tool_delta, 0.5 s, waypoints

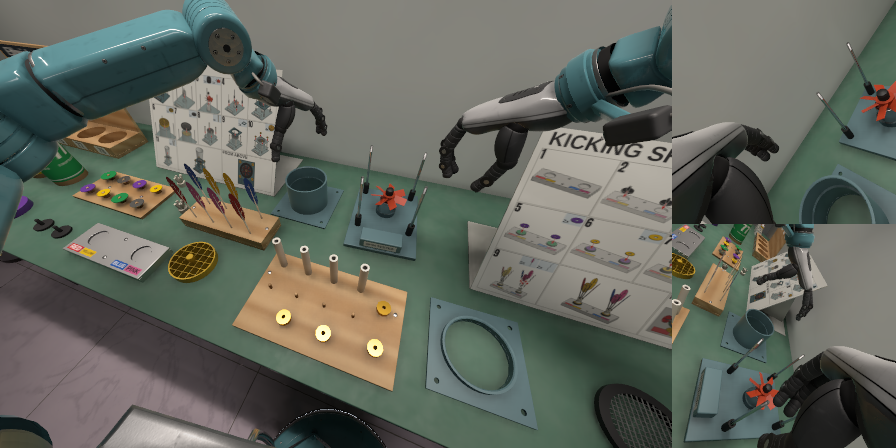R 197 213 282, 2 100 4, -63 -2 77, 30, tips 15 25 124, 21 69 125, 4 69 125. L -75 253 445, 0 100 0, -62 0 -78, 96, tips 15 24 116, 21 -116 118, 4 -117 119. Base. Head 12 49. Camera 424, 0 76 65, 100 0 0

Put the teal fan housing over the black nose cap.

R504358463502504519501t500500500 L502500558500500489500t500499500i500499499m500499500 B500500500
